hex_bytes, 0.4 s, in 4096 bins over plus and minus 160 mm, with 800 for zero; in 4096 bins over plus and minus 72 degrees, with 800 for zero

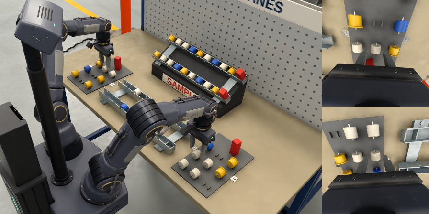R 188 961 888, 0 100 0, -68 0 74, 46. L -255 962 1481, 0 100 0, -68 0 73, 46. Base. Camera 1025, 3 65 76, 100 -4 0

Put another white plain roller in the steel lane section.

8047F99077FF80381093F7FB80A8F3800800800940800800800
